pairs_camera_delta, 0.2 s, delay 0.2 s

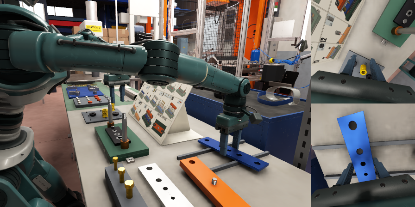R 245 150 663, -1 97 25, -81 14 -57, 56. L -179 -18 940, -2 97 26, -75 16 -64, 39. Base. Camera 337, 1 -97 -25

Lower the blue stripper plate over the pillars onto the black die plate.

R: position x=-10 y=-55 z=-21 rotation rx=+0.3 ry=+0.5 rz=+0.0 grip=-14 | L: position x=+0 y=+0 z=+0
